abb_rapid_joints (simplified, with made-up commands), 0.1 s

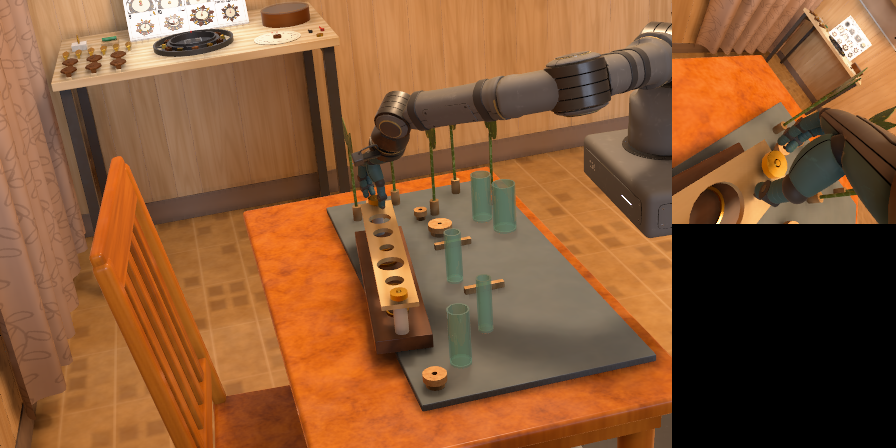R joints -42 82 -75 86 55 47 46, 564 -123 115, 0 0 -100, 27 -96 0, 48, tips 13 9 105, 17 69 106, 4 70 105. Torso joints 575. Base. Camera 752 1483 845, -6 -90 -43, -99 12 -11
MoveAbsJ [-42.1,82.3,-75.3,85.7,54.5,47.2,46.3], v10, fine, tool0;
g_MoveTo 48.3;
Set_thumb [12.9,8.6,104.5];
Set_index [17.4,69.2,105.6];
Set_middle [3.8,69.8,105.0];
Set_torso [574.8];
Set_base [0.0,0.0,0.0];

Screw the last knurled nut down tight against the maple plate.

MoveAbsJ [-41.8,73.8,-68.5,94.0,61.3,32.7,20.2], v400, fine, tool0;
Set_thumb [13.0,8.7,104.5];
Set_index [17.8,69.0,105.6];
Set_middle [3.8,69.8,104.9];
Set_torso [577.0];
Set_base [0.2,0.1,0.0];
